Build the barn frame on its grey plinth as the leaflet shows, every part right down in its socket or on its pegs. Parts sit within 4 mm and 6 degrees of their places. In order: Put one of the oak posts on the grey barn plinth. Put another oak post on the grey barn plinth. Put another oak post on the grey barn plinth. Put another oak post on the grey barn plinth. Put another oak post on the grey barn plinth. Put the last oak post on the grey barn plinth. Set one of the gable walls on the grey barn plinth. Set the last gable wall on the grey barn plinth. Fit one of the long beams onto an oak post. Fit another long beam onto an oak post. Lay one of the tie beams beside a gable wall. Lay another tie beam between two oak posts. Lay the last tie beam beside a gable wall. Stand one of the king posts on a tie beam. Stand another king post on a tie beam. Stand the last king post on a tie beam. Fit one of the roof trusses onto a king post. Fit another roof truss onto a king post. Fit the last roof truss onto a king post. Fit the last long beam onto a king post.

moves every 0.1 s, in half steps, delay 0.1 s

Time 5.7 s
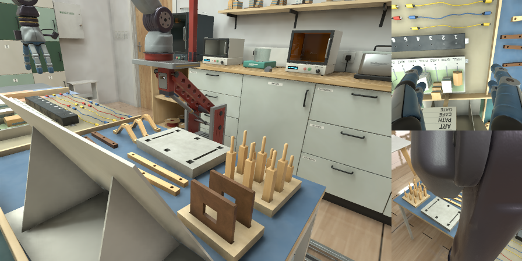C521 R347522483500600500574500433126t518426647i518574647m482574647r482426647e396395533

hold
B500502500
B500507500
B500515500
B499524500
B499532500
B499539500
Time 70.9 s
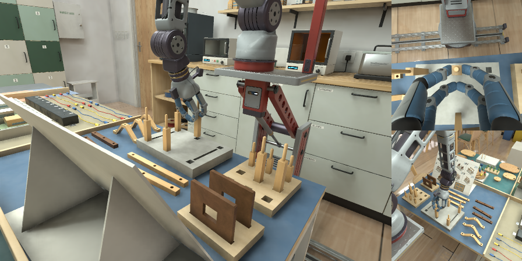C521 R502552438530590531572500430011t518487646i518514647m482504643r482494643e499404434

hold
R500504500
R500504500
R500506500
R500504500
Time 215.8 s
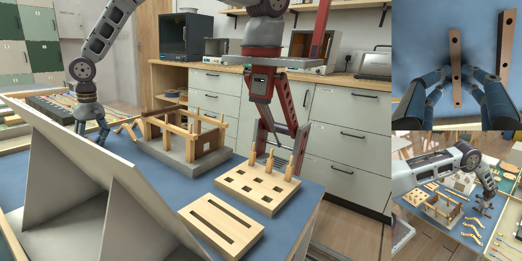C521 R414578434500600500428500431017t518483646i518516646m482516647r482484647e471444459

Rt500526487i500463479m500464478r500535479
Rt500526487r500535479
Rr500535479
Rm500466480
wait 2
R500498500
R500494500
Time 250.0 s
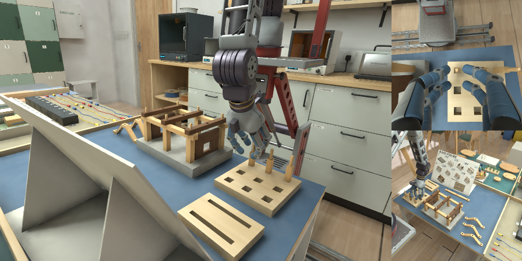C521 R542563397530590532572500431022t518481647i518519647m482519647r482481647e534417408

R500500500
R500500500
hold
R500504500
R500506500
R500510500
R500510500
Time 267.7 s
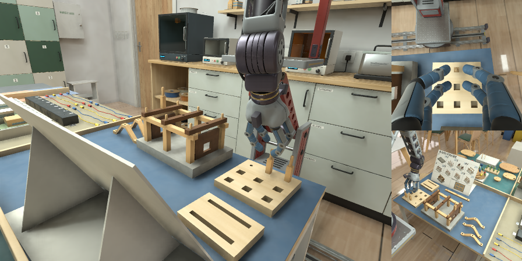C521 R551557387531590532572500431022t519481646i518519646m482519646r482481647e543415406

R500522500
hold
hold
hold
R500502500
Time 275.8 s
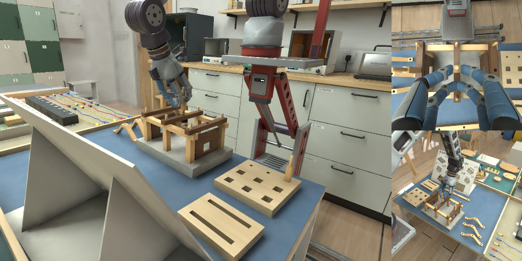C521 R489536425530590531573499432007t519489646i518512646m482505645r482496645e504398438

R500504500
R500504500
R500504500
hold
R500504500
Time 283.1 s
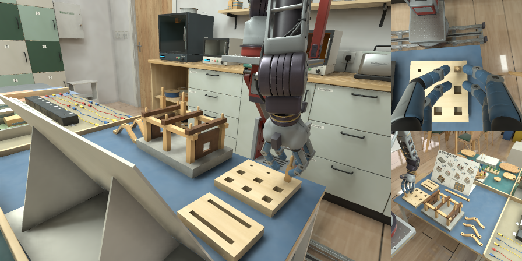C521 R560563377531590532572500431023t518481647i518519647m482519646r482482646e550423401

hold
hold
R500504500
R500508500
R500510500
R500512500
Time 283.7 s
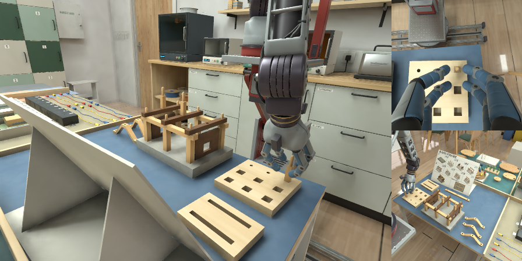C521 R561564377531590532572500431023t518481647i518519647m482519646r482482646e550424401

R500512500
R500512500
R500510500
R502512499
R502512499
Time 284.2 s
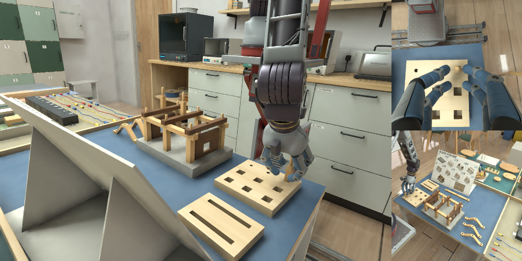C521 R561567377531590532572500431023t518481647i518519647m482519646r482482646e549426400

R502512499
R500508500
R501506502
hold
hold
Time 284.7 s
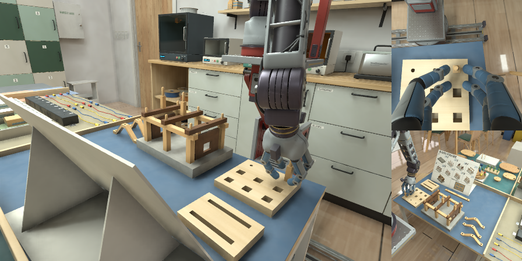C521 R561569377531590532572500431023t518481647i518519647m482519646r482482646e550429400

hold
Rt500505499i500497500m500497500r500503500
Rt500506499i500495500m500496500r500505500
Rt500506500i500495500m500496500
Rt500505500i500495500m500496500r500505500
Rt500504500i500495500m500495500r500505500
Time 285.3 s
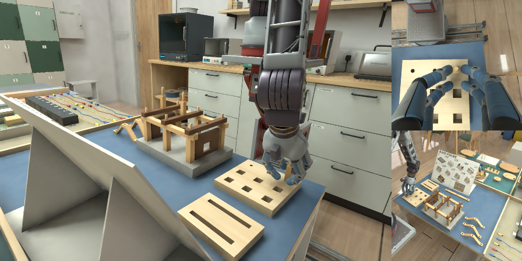C521 R561569377531590532572500431013t518486647i518515647m482515646r482486646e550429399

Rt500500499i500499500r500505500
Rm500495500r500505500
Ri500500499m500495500r500505500
Rm500495500r500505500
Rt500499500m500495500r500504500
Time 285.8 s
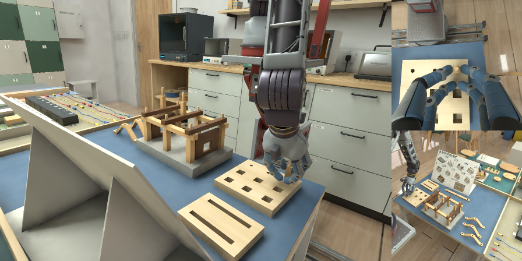C521 R561569377531590532572500431013t518486646i518515647m482509647r482492647e550429400

Rt500503499i500492497m500494497r500506497
Rt500514494i500478490m500480489r500520488
Rt500523488i500466481m500469479r500532478
Rt500526486i500465479m500466476r500534476
hold
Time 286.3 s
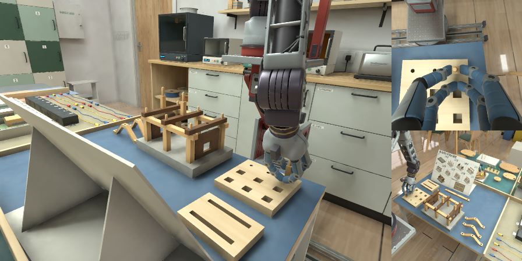C521 R561569377531590532572500431008t518487646i518511645m482506645r482496645e550429399

R499498498m500467477
R499494498
R500492500
R500490500
R500486500
R500482500
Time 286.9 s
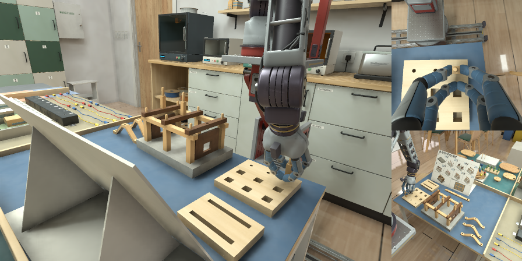C521 R561568377531590532572500431007t518488645i518511645m482505645r482496645e550427400

R500472500
R500456500
R499436498
R500418497
R499406496
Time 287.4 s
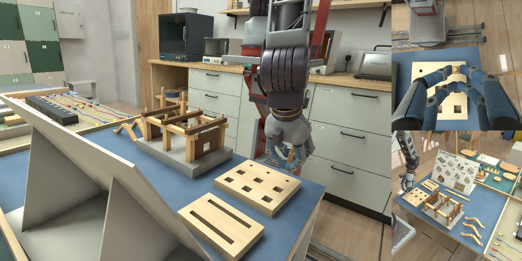C521 R561558377531590531572500431007t518488645i518511645m482505645r482496645e550419402

R499402496
R491412502
R479424512
R457446523
R436466535
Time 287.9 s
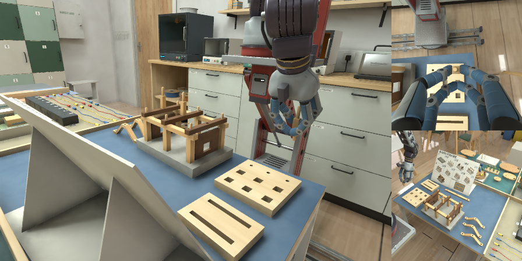C521 R559535377531590531572500431007t518488645i518511645m482505645r482496645e550401411

R422482543
R415486547
R413488548
R413488548
R416488548
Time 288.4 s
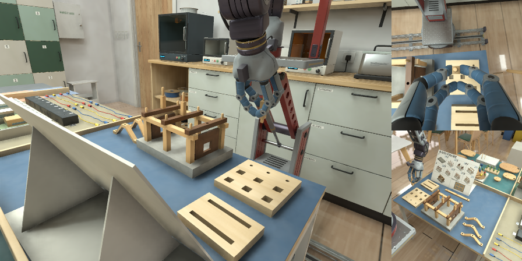C521 R539529388531590531572499430007t518488645i518511645m482505645r482496645e538395418

R416490548
R414492550
R414496550
R421508545
R436526538
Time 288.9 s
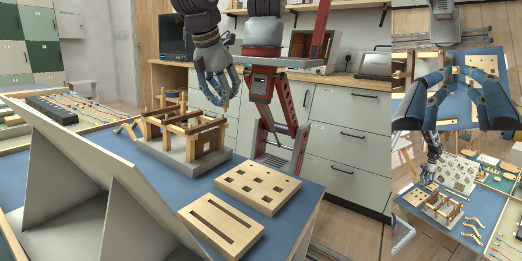C521 R517527401531590531572499430007t518488645i518511645m482505645r482496645e525392427

R459538525
R481540512
R495532504
hold
hold
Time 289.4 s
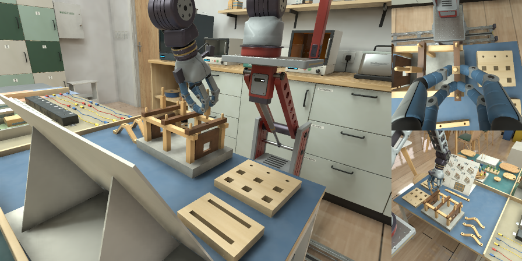C521 R508535407531590532572500431007t518488645i518511645m482505645r482496645e517398427

hold
R502500499500498503500
R506500501
R507500502500498503500
hold
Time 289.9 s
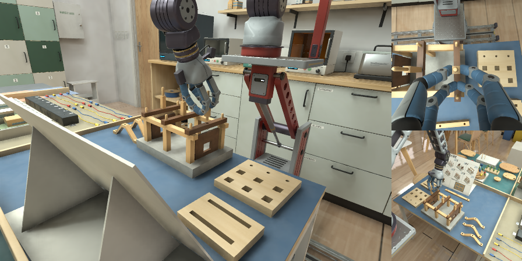C521 R508535407529590532573501431007t518488645i518511645m482505645r482496645e517398427

R503502500
R500504500
R500504500
hold
R500502500
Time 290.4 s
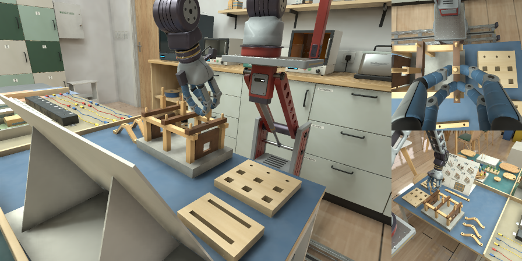C521 R509536407529590532573501432007t518488645i518511645m482505645r482496645e518398427

R500504500
hold
R500504500
R500504500
R500504500
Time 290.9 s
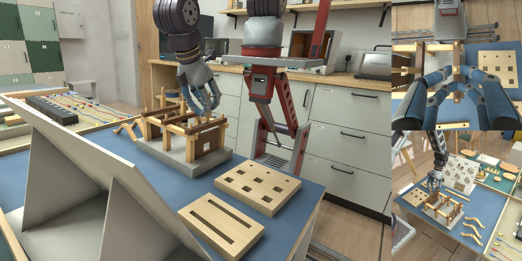C521 R509537407529590532573501431007t518488645i518511645m482505645r482496645e517399426

R501504502
R501504502
R501504502
R498504501
hold
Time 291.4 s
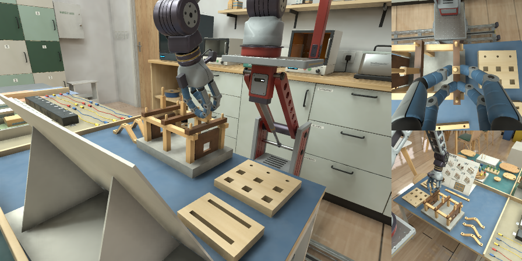C521 R509538407529590532573501432007t518488645i518511645m482505645r482496645e517399426

R499504498
hold
R502504499
R500504500
R500504500t500525486i500467480
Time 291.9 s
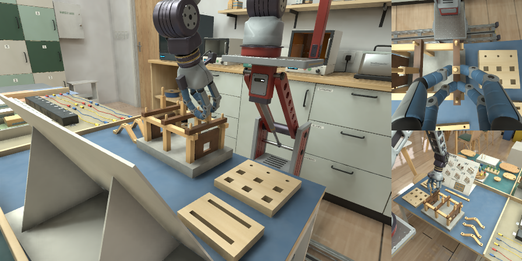C521 R509539407529590532573501432007t518488645i518511645m482505645r482496645e517400426

R500504500
R501504502
R500504500
R500504500
hold
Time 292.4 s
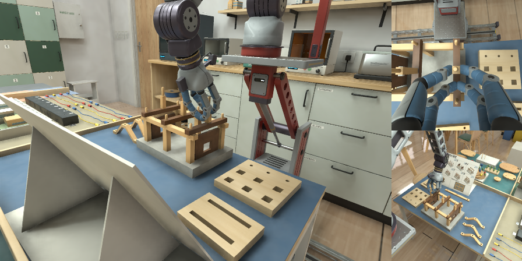C521 R509540407529590532573501432007t518488645i518511645m482505645r482496645e517401425

R500504500
R500504500
R500506500
R500504500
R500504500
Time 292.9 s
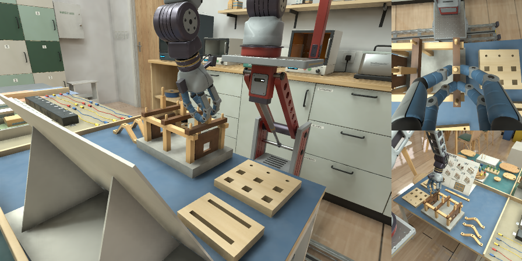C521 R509541407529590532573501432007t518488645i518511645m482505645r482496645e516402425

hold
R500500500
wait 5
Rt500522488i500469483m500470480r500530480
Rt500511496i500485494m500485493r500515493
Rt500499500i500499500m500499500r500501500
Ri500501500m500501500r500499500
hold
Rt500500499i500500499m500500499r500500499
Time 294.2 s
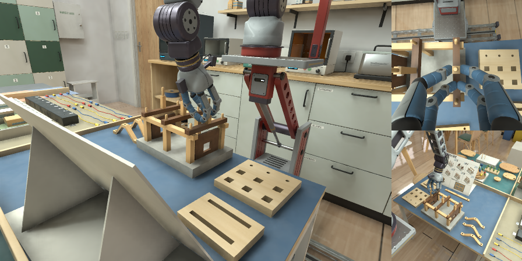C521 R509541407529590532573501431011t518486646i518513646m482508646r482494646e516402425

Rt500499499i500501499m500501499r500499499
Rt500494500i500505500m500506500r500494500
Rt500490501i500510501m500512501r500488501
Ri500508501m500512501r500487501
Rt500496501i500504501r500490501
Rt500500501
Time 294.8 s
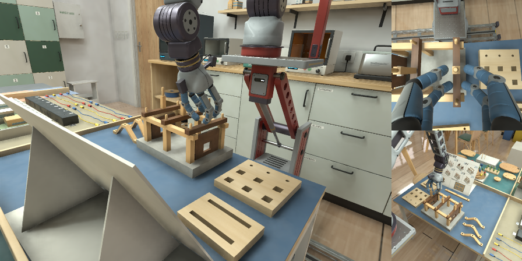C521 R509541407529590532573501432029t518476646i518522646m482518646r482483646e516402425

Rt500502500m500502500r500497500
Rt500502500
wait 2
R500476500
R500448500
R500422500
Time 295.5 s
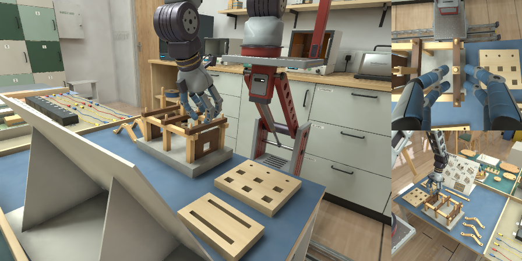C521 R509540407529590532573501431027t518478646i518522647m482521646r482478646e517401425

R497414502
R484426512500508503500
R470450523499518508500
R456476535499526511500
R448490541497530512500
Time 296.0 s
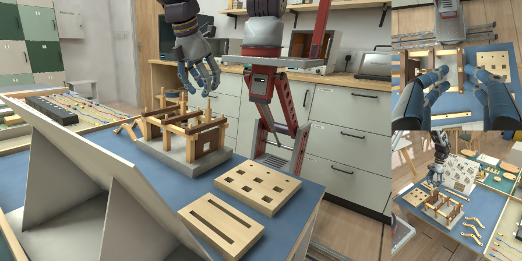C521 R505521409528591529569503427027t518478646i518522647m482521646r482478646e520387435

R443500545496532514500
R442502543494534515500
R442502543496534514500
R442502543496534514500
R442500543497532515500
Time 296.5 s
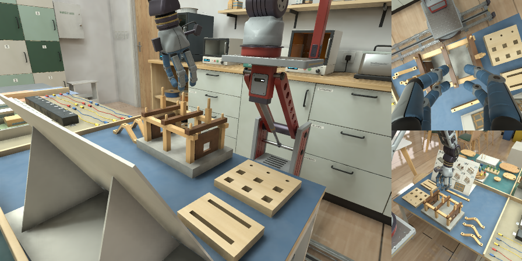C521 R491521420524595518544506411027t518478646i518522647m482521646r482478646e513382446

R442498543497532515500
R443498545497532515500
R443500547494534515500
R443500547494534515500
R443500547497532515500
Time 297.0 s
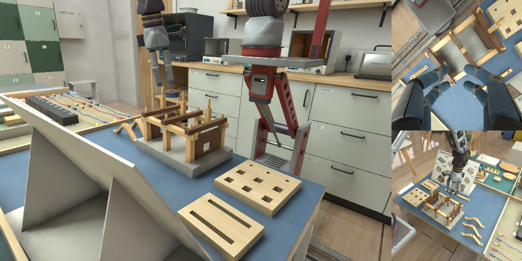C521 R476521431515598508515506401027t518478646i518522647m482521646r482478646e508380456

R445500543497532515500
R444500542496534514500
R444502542496534514500
R441510541497534515500
R443526540497534510500
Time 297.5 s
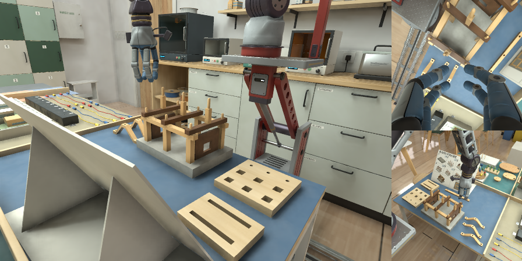C521 R461521442504600501484502401027t518478646i518522647m482521646r482478646e503379466

R443544537500536503500
R442556533501536502500
R441562529501536502500
R441562529501536502500
R444562529500536500500
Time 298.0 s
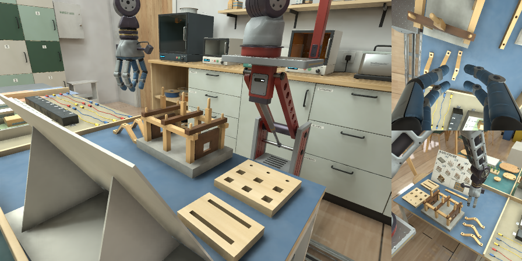C521 R446532451500600500454500411027t518478646i518522647m482521646r482478646e491389470

R456568525498528501500
R468576518500520503500
R483586511501510502500
R492588506
R498572501
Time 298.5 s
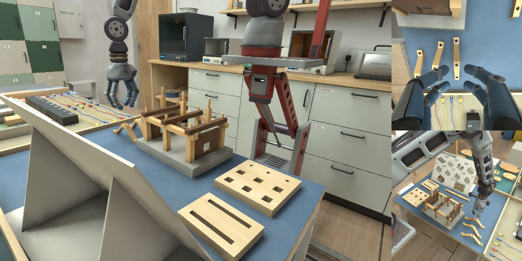C521 R435551457500600500436501423027t518478646i518522647m482521646r482478646e479406471

R500548500
R502524499
hold
hold
hold
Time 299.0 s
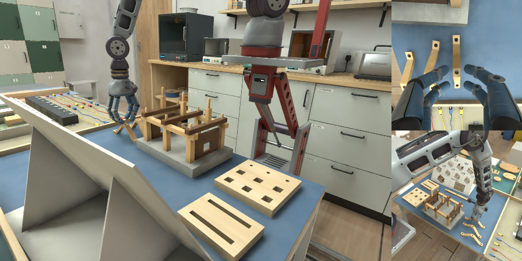C521 R435562457500600500436501423027t518478646i518522647m482521646r482478646e475415470

R500500500
R500504500
R500510500500502500500
R502512499
R502512499
R500512500
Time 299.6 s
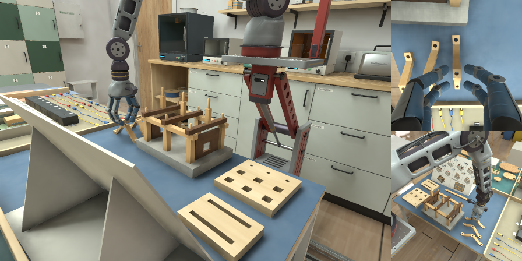C521 R435564457500600500435500424027t518478646i518522647m482521646r482478646e474416470

R500512500
R500512500
R500512500
R501512502
R501510502
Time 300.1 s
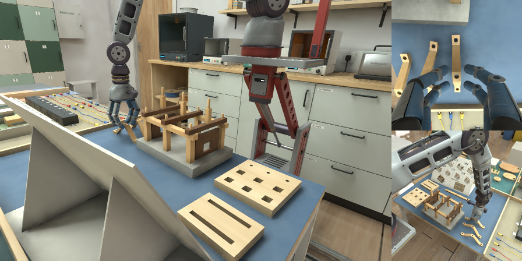C521 R435567457500600500435500424027t518478646i518522647m482521646r482478646e474419469

R501512502
R500510500
R500510500
hold
hold
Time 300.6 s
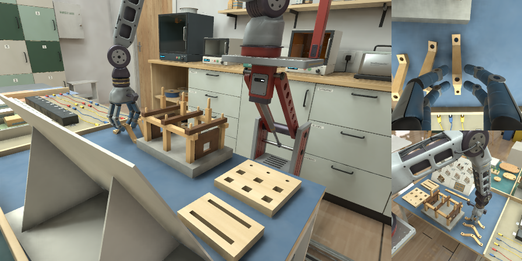C521 R436570457500600500435500424027t518478646i518522647m482521646r482478646e473421469

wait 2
Rt500501500i500498500m500499500r500501500
Rt500505500i500495500m500496500r500505500
Ri500494500
Rt500505500i500494500m500496500r500505500
Rt500505500i500494500m500495500r500505500
